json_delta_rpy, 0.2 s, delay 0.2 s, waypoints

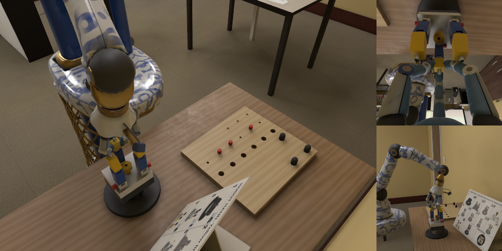R 410 -164 202, -33 -1 -94, -46 -87 17, 15, tips 0 -18 146, 15 9 146, -11 6 144. Base. Camera 873 -322 704, -54 45 -71, 66 75 -2

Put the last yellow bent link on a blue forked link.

{"arm": {"position": {"x": 0.1, "y": 0.0, "z": -0.4}, "thumb": {"thumb_x": 0.0, "thumb_y": -0.9, "thumb_z": 0.0}, "index": {"index_x": 1.0, "index_y": 0.0, "index_z": 0.0}, "middle": {"middle_x": -1.0, "middle_y": 1.0, "middle_z": 0.0}}, "base": {"forward": 0.3, "left": 0.1, "turn_left": 0.0}}
